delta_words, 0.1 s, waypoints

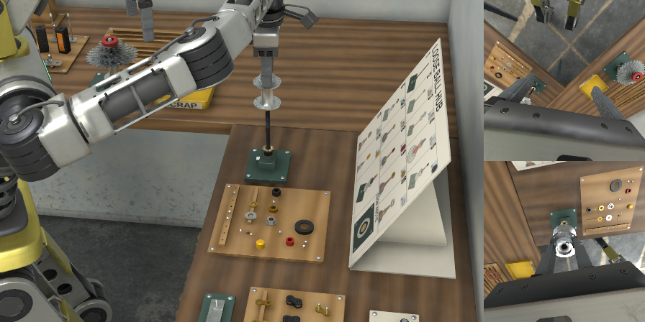R 26 824 1391, 0 100 -1, -7 -1 -100, 34. L -222 722 1439, 0 100 0, -37 0 93, 110. Base. Camera 1046, -2 60 80, 100 3 0

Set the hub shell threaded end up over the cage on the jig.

R down 16 tipaway 0 close 6 L right 0 B500500500
